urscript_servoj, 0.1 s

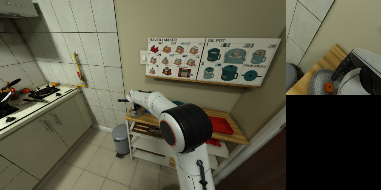R joints -35 24 91 -44 40 42, 670 359 831, 4 0 -100, 100 9 4, 23, tips 21 35 177, 21 96 178, 9 62 105, -14 57 93, -30 56 85. Torso joints 330. Camera 30 175 1418, 83 16 -53, 19 -98 0
servoj([-0.6033, 0.4249, 1.5824, -0.7602, 0.6943, 0.7270])
rq_move(212)
set_thumb([0.021, 0.035, 0.177])
set_index([0.021, 0.096, 0.178])
set_middle([0.009, 0.062, 0.105])
set_ring([-0.014, 0.057, 0.093])
set_little([-0.030, 0.056, 0.085])
set_torso([0.330])

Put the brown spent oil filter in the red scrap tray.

servoj([-0.5770, 0.3823, 1.5860, -0.7258, 0.7247, 0.6576])
rq_move(199)
set_thumb([0.021, 0.029, 0.177])
set_index([0.021, 0.104, 0.178])
